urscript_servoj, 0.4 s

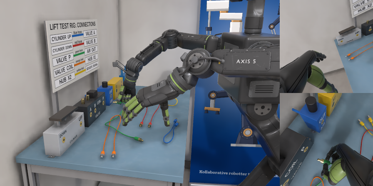R joints 97 42 -117 93 75 -64 166, 568 -232 50, 43 46 -78, -10 -83 -54, 2, tips 18 35 106, 19 58 108, 6 45 63, -10 43 56, -22 42 51. L joints 15 101 -15 125 78 -42 45, 434 341 204, 13 -21 -97, -99 0 -14, 96, tips 15 12 123, 21 -106 124, 4 -106 125, -13 -107 122, -28 -104 102. Torso joints 446. Base. Camera 449 1017 487, 1 -96 -29, -100 -1 0
servoj([1.7000, 0.7384, -2.0500, 1.6235, 1.3100, -1.1132, 2.8984]) # right
rq_move(250) # right
set_thumb([0.018, 0.035, 0.106]) # right
set_index([0.019, 0.058, 0.108]) # right
set_middle([0.006, 0.045, 0.063]) # right
set_ring([-0.010, 0.043, 0.056]) # right
set_little([-0.022, 0.042, 0.051]) # right
servoj([0.2688, 1.7572, -0.2627, 2.1831, 1.3675, -0.7274, 0.7868]) # left
rq_move(0) # left
set_thumb([0.015, 0.012, 0.123]) # left
set_index([0.021, -0.106, 0.124]) # left
set_middle([0.004, -0.106, 0.125]) # left
set_ring([-0.013, -0.107, 0.122]) # left
set_little([-0.028, -0.104, 0.102]) # left
set_torso([0.446])
set_base([0.000, 0.000, 0.0000])

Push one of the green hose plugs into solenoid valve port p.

servoj([1.6440, 0.6719, -2.0185, 1.4343, 1.3634, -1.0950, 2.9421]) # right
rq_move(255) # right
set_thumb([0.020, 0.044, 0.101]) # right
set_index([0.020, 0.049, 0.103]) # right
set_middle([0.006, 0.045, 0.062]) # right
set_ring([-0.011, 0.043, 0.056]) # right
set_little([-0.021, 0.042, 0.051]) # right
servoj([0.2697, 1.7583, -0.2639, 2.1840, 1.3669, -0.7262, 0.7877]) # left
set_base([0.000, 0.000, -0.0001])
